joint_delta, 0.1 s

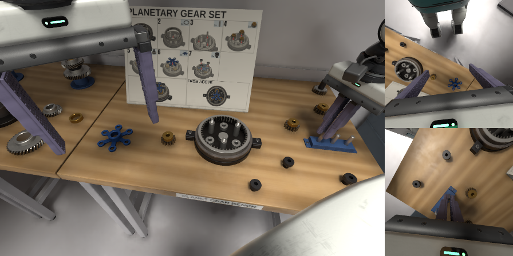R joints -43 71 63 119 -94 112 -71, 277 -500 906, 0 0 -100, 99 -10 0, 9. L joints 124 11 -92 91 123 -94 80, 373 -11 1062, 0 0 -100, 0 100 0, 128. Torso joints 294. Base. Head -27 46. Camera 142 -36 1264, 62 -31 -72, -45 -89 0

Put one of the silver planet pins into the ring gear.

R512514513495518522509491
